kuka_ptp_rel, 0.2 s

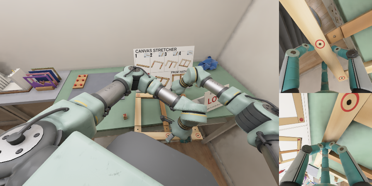R joints 76 7 -84 62 -117 77 15, 608 63 882, 10 38 -92, -95 -23 -20, 0, tips 0 -6 146, 4 3 146, -6 2 147. L joints 76 6 -96 112 -139 109 101, 345 -43 870, -1 2 -100, 88 48 0, 54, tips 0 26 149, 33 -21 146, -33 -23 146. Torso joints 388. Base. Head 27 48. Camera 95 35 1421, 59 30 -75, 45 -89 0

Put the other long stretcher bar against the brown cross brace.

R: GRIP(47.9)
L: PTP_REL {A1 0.14, A2 0.07, A3 -0.01, A4 -0.34, A5 0.23, A6 -0.17, A7 -0.63}
L: GRIP(39.7)
